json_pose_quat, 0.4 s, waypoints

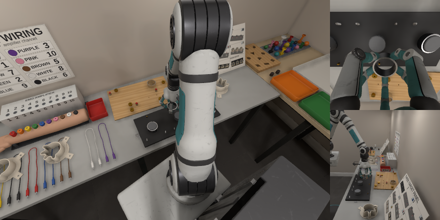R 423 -227 98, 0 0 -100, 91 41 1, 52, tips 0 -34 146, 32 -11 146, 20 28 145, -20 27 145, -32 -11 146. Base. Head -37 54. Camera 1 141 816, 47 -36 -81, -60 -80 0
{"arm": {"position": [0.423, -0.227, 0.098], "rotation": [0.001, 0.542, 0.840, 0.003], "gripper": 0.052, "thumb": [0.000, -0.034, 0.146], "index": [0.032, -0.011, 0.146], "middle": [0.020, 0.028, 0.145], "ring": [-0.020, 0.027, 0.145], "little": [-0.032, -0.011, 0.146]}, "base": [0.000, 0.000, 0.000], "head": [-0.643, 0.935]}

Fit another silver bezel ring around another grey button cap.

{"arm": {"position": [0.379, -0.242, 0.080], "rotation": [-0.003, 0.543, 0.839, 0.000], "gripper": 0.037, "thumb": [0.000, -0.020, 0.140], "index": [0.012, -0.004, 0.137], "middle": [0.009, 0.011, 0.137], "ring": [-0.008, 0.011, 0.137], "little": [-0.011, -0.005, 0.137]}, "head": [-0.640, 0.933]}
